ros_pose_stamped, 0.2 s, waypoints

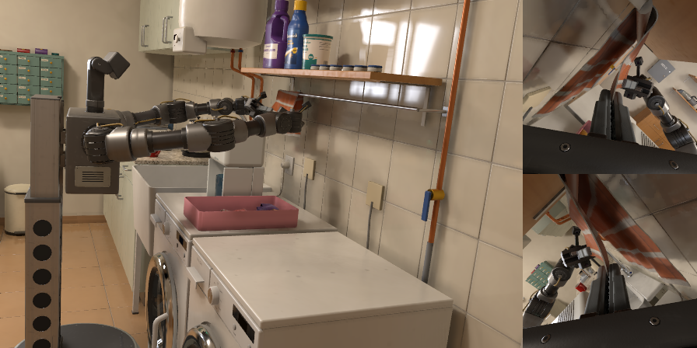R 782 -71 1235, 29 96 0, 83 -25 -50, 2. L 778 109 1246, 33 -94 0, -82 -29 50, 2. Base. Camera 8 -1983 1375, 33 93 -18, 94 -32 8
right_pose: {position: {x: 0.7820, y: -0.0711, z: 1.2348}, orientation: {x: -0.657, y: -0.259, z: -0.439, w: 0.555}}
right_gripper: {position: 0.0019}
left_pose: {position: {x: 0.7779, y: 0.1094, z: 1.2459}, orientation: {x: 0.664, y: -0.246, z: 0.453, w: 0.541}}
left_gripper: {position: 0.0019}
base: {forward: 0.0000, left: 0.0000, turn_left: 0.000}

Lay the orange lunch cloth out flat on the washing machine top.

right_pose: {position: {x: 0.7704, y: -0.0719, z: 1.2438}, orientation: {x: -0.685, y: -0.212, z: -0.388, w: 0.579}}
right_gripper: {position: 0.0000}
left_pose: {position: {x: 0.7659, y: 0.1093, z: 1.2533}, orientation: {x: 0.691, y: -0.194, z: 0.403, w: 0.568}}
left_gripper: {position: 0.0000}
